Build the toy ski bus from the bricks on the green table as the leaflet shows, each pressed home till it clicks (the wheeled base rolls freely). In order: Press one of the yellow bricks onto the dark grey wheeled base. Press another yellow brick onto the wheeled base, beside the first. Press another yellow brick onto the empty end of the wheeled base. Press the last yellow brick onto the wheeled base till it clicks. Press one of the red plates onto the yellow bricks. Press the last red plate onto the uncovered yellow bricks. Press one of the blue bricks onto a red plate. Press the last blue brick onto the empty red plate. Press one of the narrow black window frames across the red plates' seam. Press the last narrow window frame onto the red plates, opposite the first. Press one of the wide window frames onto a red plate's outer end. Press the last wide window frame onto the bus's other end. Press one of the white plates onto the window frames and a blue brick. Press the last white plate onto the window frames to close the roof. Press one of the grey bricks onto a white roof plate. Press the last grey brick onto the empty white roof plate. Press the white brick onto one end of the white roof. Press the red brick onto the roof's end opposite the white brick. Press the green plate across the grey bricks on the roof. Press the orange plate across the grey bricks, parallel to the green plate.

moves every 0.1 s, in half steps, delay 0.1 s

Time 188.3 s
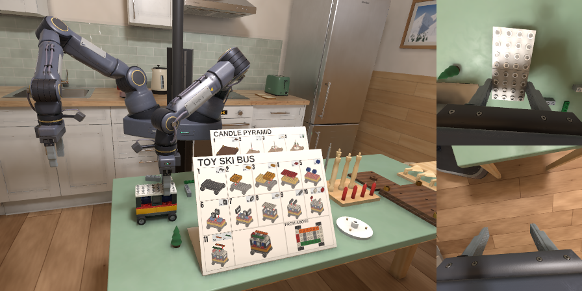C520 R369593449500600501528501404078e346491510 L463608437500600500473500596063e513507480

L504506502
hold
hold
hold
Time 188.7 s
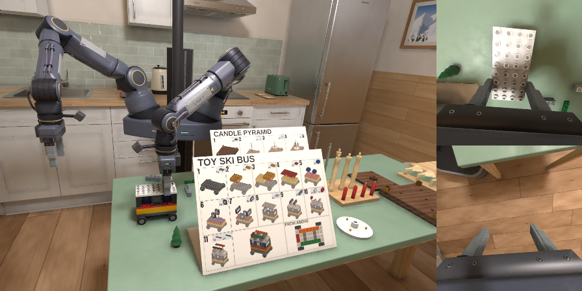C520 R369593449500600501528500404078e346491511 L463608437500600500473500596063e513507480

L504506502500500500515
hold
hold
hold
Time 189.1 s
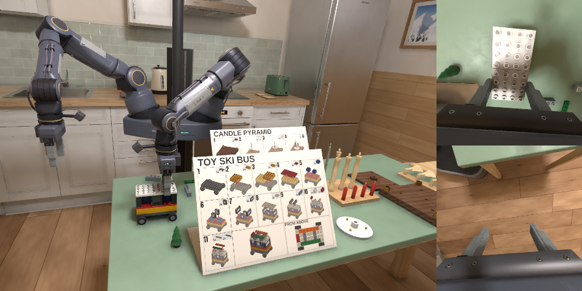C520 R369593449500600501528500404078e346491511 L463608437500600500473500596067e513507480

hold
L502498502
R502498504500500500504
R514498506 L502482502
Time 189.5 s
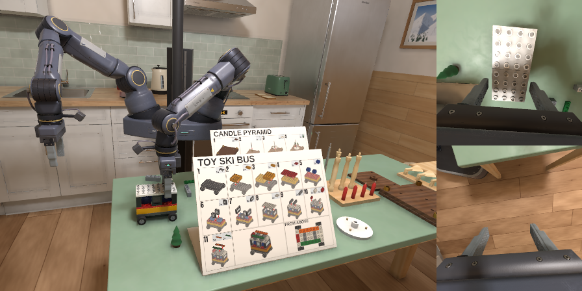C520 R369593449500600501528501404078e346491511 L463609437500600500473500596078e513508480

R536498509 L502458502
R566498514 L504426502
R597496522e527492477 L510398504e519450524
R615494527498498500500e535492471 L520380509e529442533
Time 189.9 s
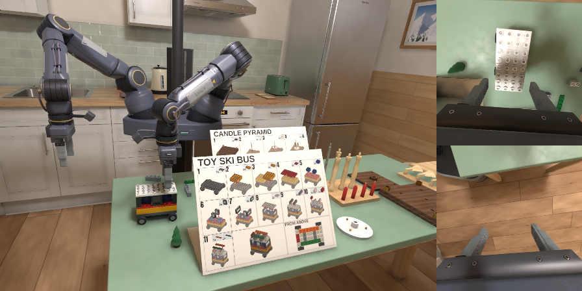C520 R382593452500600501528501404082e350489508 L464594437500600500473500596078e516499484

R623496527e545494465 L534376513e535438541
R627498527e553496459 L550380519e541438549
R625498527e557500457 L565392524e547442555
R625498529500498500500 L579404532e556444563
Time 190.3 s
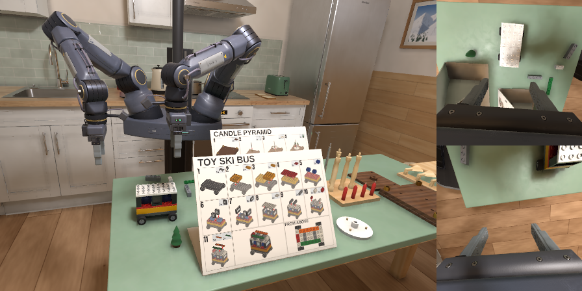C520 R409592457500600500528500404082e362488500 L474568440500600499473501596078e525485495

R619502527 L589422540e558452569
R621508527 L597434544
R623512527 L605448545
R623516527 L611464545
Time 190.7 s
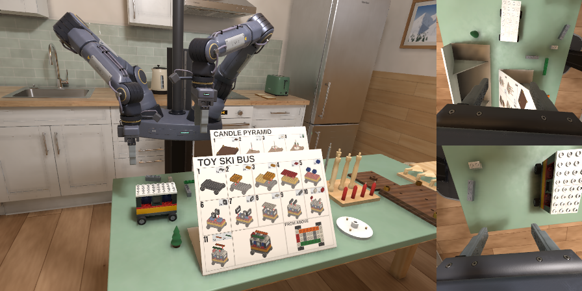C520 R435594463500600500529500404082e378489490 L494554449500600499473501596078e537475512

R619520529500498498500 L617478547
R617526527e591534462 L621486549
R609534525e591540468 L619490551
R603548525500498500500e595546474 L613492547
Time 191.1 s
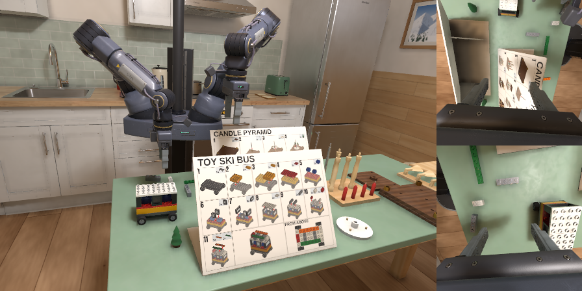C520 R460600469500600500530500405082e398496483 L520550459500600500473500596078e545468531

R595562528e595554478 L599494541
R573570524 L573496532
R544576515 L551496525
R516564506 L528498515
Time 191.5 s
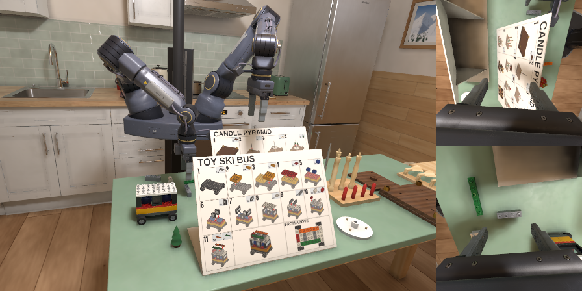C520 R477615473499600500531501405082e416507479 L537550467499600500473500596078e546465540

R502544502
R498526500
R498508500 L498498502
hold
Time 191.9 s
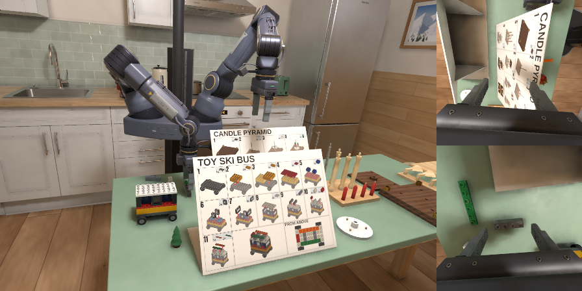C520 R477622473500600500531500405082e418512478 L539550467500600500473500596078e546465541

R498498502
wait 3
R494498500 L494498502
hold
hold
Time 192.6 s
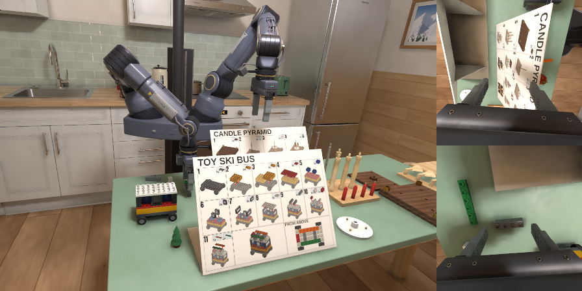C520 R477622473500600500531500405082e418511478 L539550467500600500473500596078e545465541

R498500502
hold
R498500502
R500510504
R502522504
R502530504
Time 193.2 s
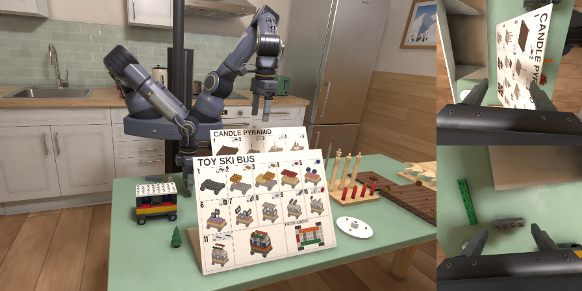C520 R477624474500600500531500405082e419513478 L539550467500600500473500596078e545465541

R498534504
R498528504
R498518502
R498508502
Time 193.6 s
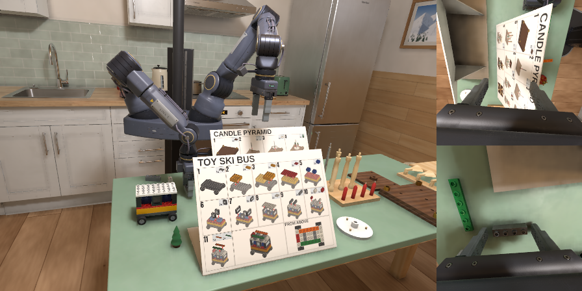C520 R477630474500600500531500405082e421517477 L539550467500600500473500596078e545465541

hold
hold
R500498502500498498460
R500498500500498498460
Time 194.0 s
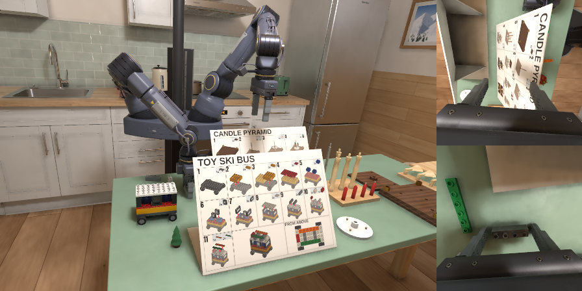C520 R477631474500600500531500405082e421517477 L539550467500600500473500596078e545465541

R498498500500500500460
R498498502
R498498502498500500460
R498498502498500500490
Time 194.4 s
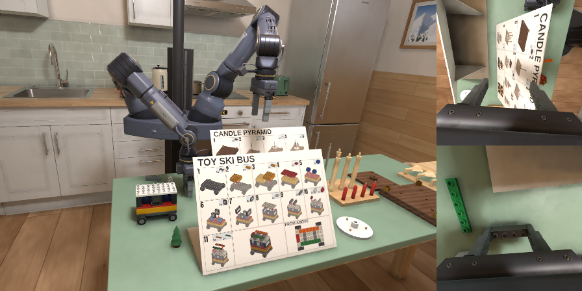C520 R477631474500600500531500405063e421517477 L539550467500600500473500596078e545465541

R498498502500500500490
R498490502500500500490
R498478500e486494498
R498466500e484484500
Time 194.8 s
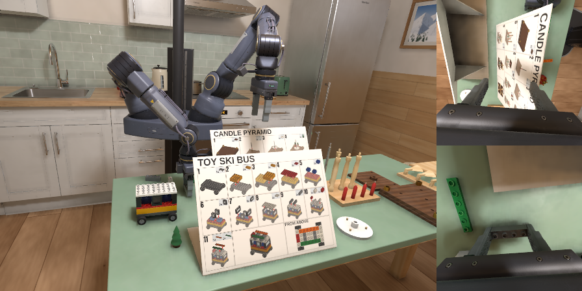C520 R477629474500600500531500405063e420516477 L539550467500600500473500596078e545465541

R496462502
R496476502
R498492502
hold
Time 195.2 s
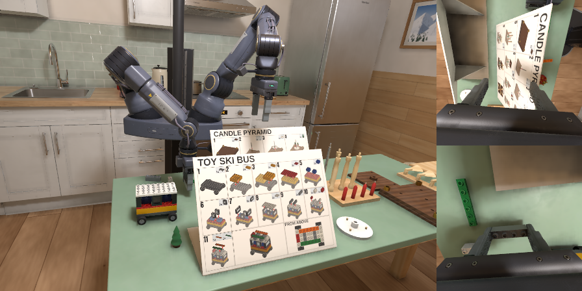C520 R477624474500600500531500405063e418513478 L539550467500600500473500596078e545465541

hold
R496476502
R494448500 L494498502500500500460
R488416492 L476498509500502498460
R480398485502500500500 L454498515500502498460
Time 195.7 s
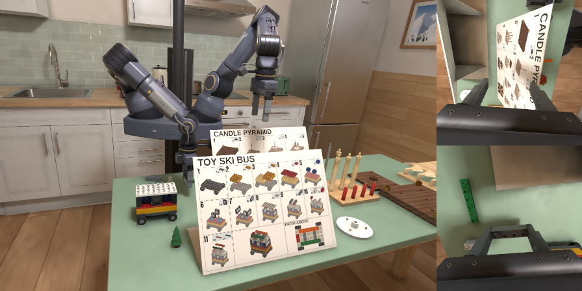C520 R476616473500600499531499405063e415506479 L538550467500600500473500596078e545465541

R467394471e442448515 L427498522500504500500
R457400457e436460514 L405498526500506500463
R444410437 L389498531500508500500
R434424422 L379500537500508500500
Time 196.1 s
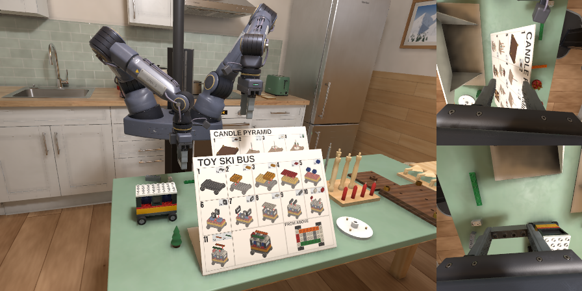C520 R469594465500600500531500405063e401495483 L521550472501600500476500597038e541462542

R426448416 L379500541500506502500
R422466416 L379500541500506502500e491504472
R426480422 L379504535500506500500
R434490430 L381510531500506500500
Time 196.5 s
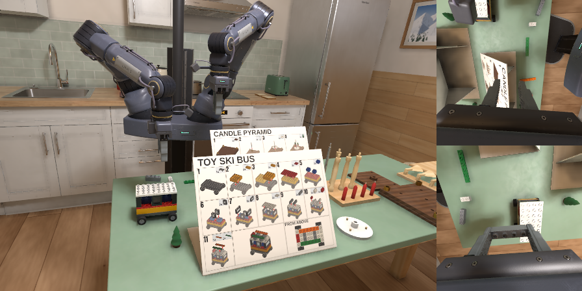C520 R453584447500600501531501405063e390495484 L495550480501600500481500598034e539463536

R451496445 L381518531502508502500
R469498469 L389528531500508502500
R484498486 L391544531500506502500
L397558529500506500500
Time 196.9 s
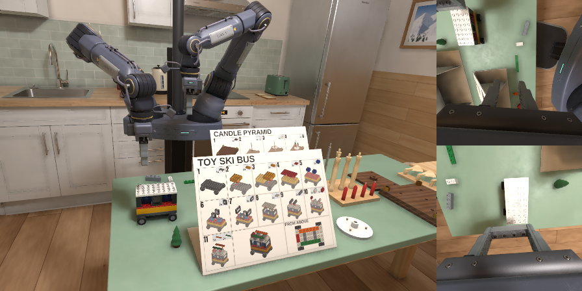C520 R444583437500600501531500405063e387497483 L470555486501600500487500599034e530466519

L405574528500508500500
L417584530500506502500
L433596528500506502500e426546426
R502498502 L443606525500508502500e420556430
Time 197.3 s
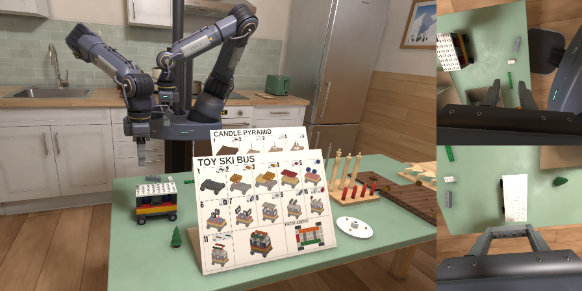C520 R443583436500600500531500405063e387497483 L450572492501600500491500600034e513474501

L454612515498506502500e422560438
L464612509498506502500
L472614507500506502500
L482614506500506500500
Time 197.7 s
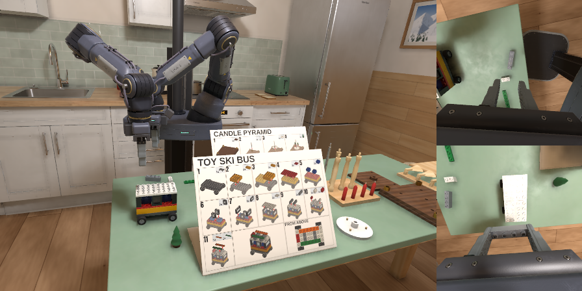C520 R444583436500600500531500405063e387497483 L440597495501600500497500600034e496488489

L490602504498506500500
L498588504498506502500
L502562500e478546483
L502540500
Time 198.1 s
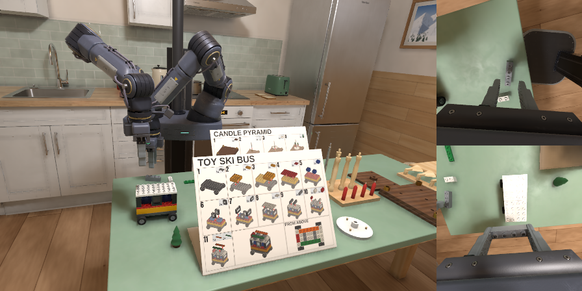C520 R443583436500600500531500405063e387497483 L438618496500600500501500600034e486500484

L502520500
L500504500
hold
hold
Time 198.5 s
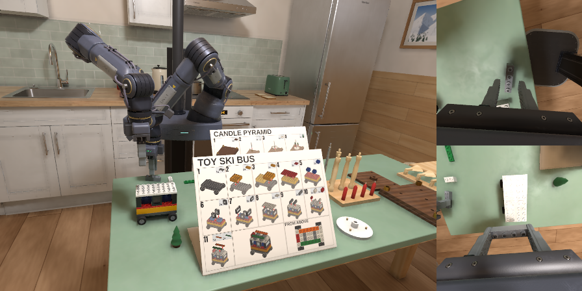C520 R444583436500600500531500405063e387497483 L438622495500600500501500600034e485502484

hold
hold
R502500502 L502500502
R504500502 L504500502
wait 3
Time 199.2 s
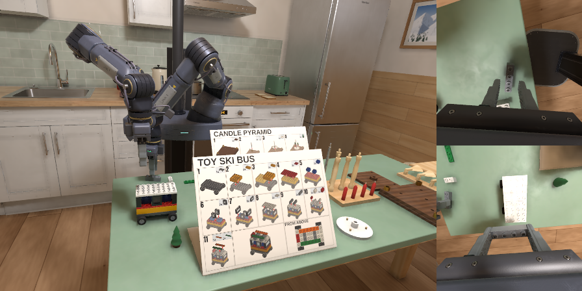C520 R444583436500600500531500405063e387497483 L439622495500600500501500600034e485501484

L498510500
L496522500500502500500
R500498502 L496528502
L498528502
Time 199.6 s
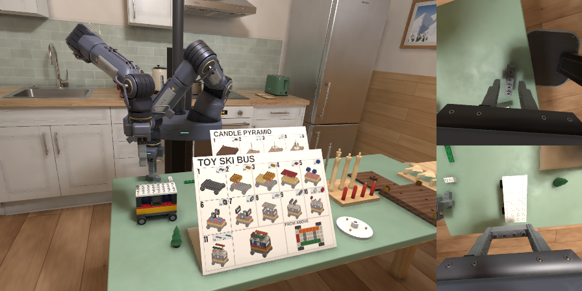C520 R444583436500600500531500405063e387497483 L438626495500600500502500600034e483505483

L500524504
L500514502
L500506502
hold
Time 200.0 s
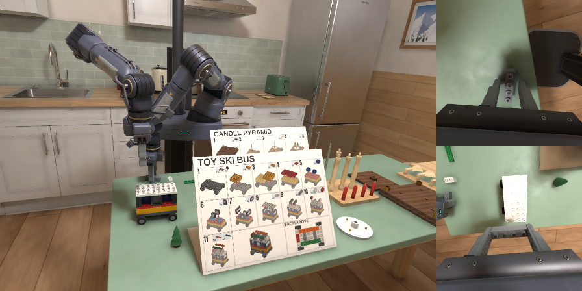C520 R444583436500600500531500405063e387497483 L438630495500600500502500600034e481507482

L502500502
L502500502500500500466
hold
hold
hold
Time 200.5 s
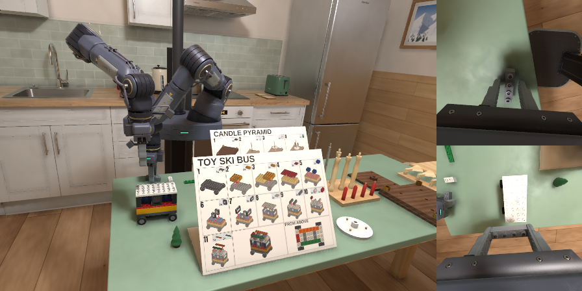C520 R444583436500600500531500405063e387497483 L438630495500600500502500600030e481507482

hold
hold
L500496502
L500488502
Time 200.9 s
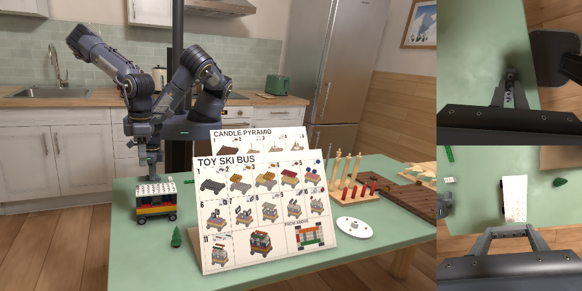C520 R444583436500600500531500405063e387497483 L438630495500600500502500600014e481507482

L502480502
L500470500
L498464500
L498474500
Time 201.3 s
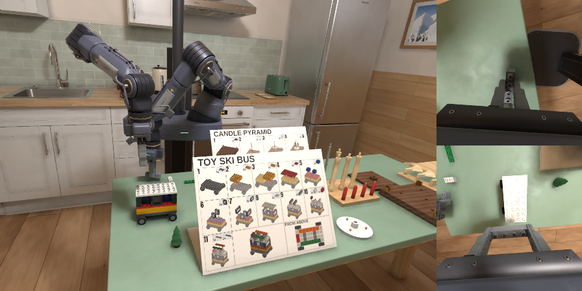C520 R444583436500600500531500405063e387497483 L438624495500600500502500600014e484503483

hold
hold
hold
hold
R480498513500504500500 L502476504500488500500
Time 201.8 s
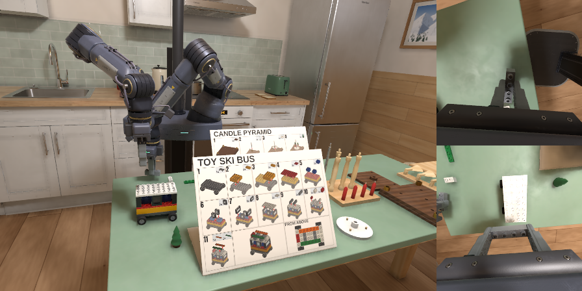C520 R444583436500600500531500405063e387497483 L438623495500600500502500600014e484502484

R459498527500508500500 L504448506500476500500
R435504542500514500500e443480525 L504410504500460500500e541440523
R421514550500518500500 L506384498500448498500e555426533
R421524548500518500500 L512370488500442498500
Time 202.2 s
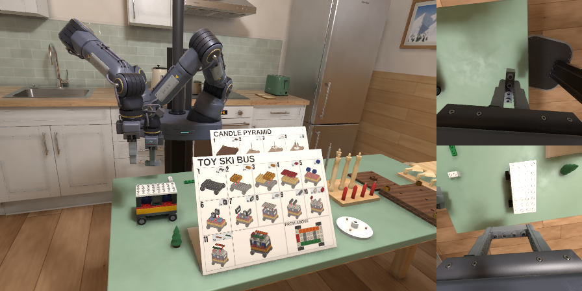C520 R431585444500600500522500402063e376492489 L438605495500600500474500597014e492490489

R435528542500516500500 L520370485500440500500
R459530529502512502500 L530370481500438500500
R480528517502508502500 L539372477502438500500
R494518506 L549380469502438500500e574446564
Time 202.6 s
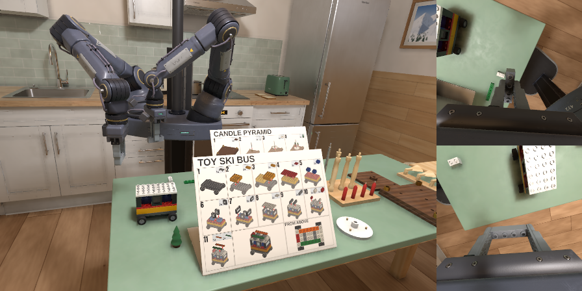C520 R421590450500600501513501401063e370491493 L443581492500600500439501579014e502476499

L561394460500438500500e570458562
L577408452500440500500
L591422448502440500500
L603438443500438500500
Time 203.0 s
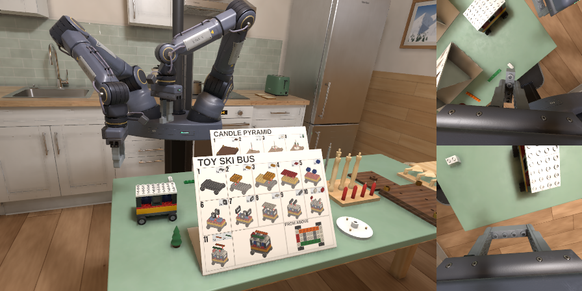C520 R421592450500600501512501401063e370491492 L460557481500600500408499538014e521464517

L607454445500440498500
L597468450500446498500
L583480454500454498500
L561490464500466498500
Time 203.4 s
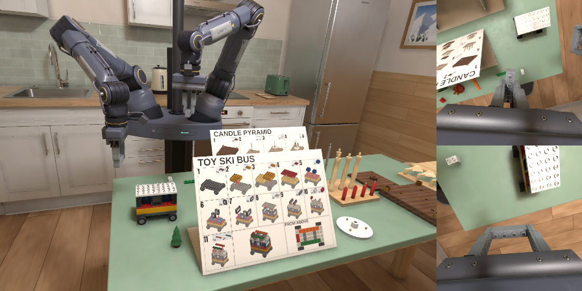C520 R421592450500600501512501401063e370491492 L481550469500600501400500498014e528462525

L539496477500476500500
L520498489
hold
hold
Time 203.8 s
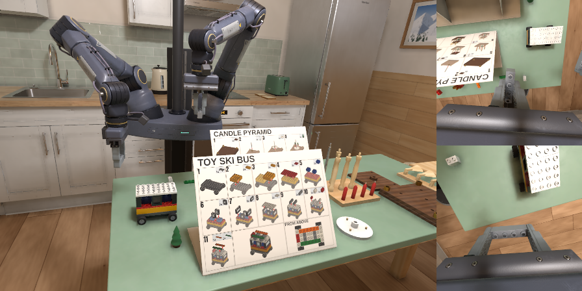C520 R421592450500600501513501401063e370491492 L486549466500600501401500488014e529462525

hold
L500500502
hold
hold
L500500504
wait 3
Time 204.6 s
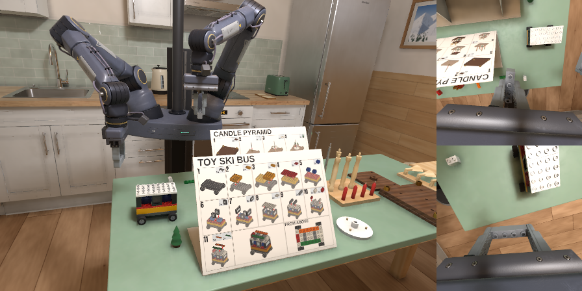C520 R421592450500600501513501401063e370491492 L486550466500600501401500488014e529462525

B501496505
B502486520
B505474537
B507467547
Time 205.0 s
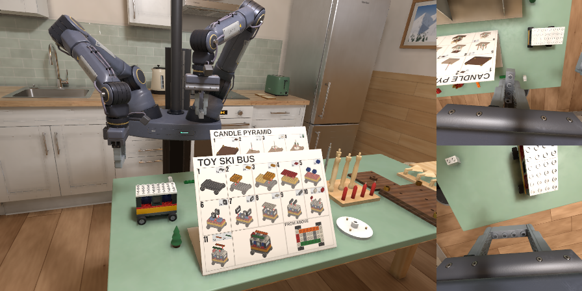C520 R423592448499600501518501402063e369491486 L487550467500600501402500482014e526462529

B507468547
B505475536
B502489517
hold
